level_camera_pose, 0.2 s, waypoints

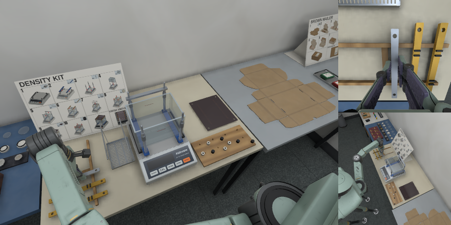R -343 682 258, 0 100 0, 39 0 -92, 14. Base. Camera 1542, 1 76 65, 100 -1 0
R414670315500600500539500408014 B500500500

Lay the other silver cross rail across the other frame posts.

R417651316500600500541500409000
